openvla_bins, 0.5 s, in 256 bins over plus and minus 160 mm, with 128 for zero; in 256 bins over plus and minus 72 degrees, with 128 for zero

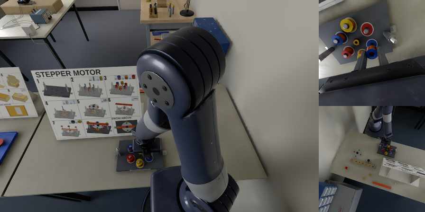R -52 224 677, 0 61 79, 100 -5 4, 30. Base. Head -3 53. Camera 758, 0 -60 -80

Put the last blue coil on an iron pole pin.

128 144 149 129 128 128 47 128 128 128 128 128
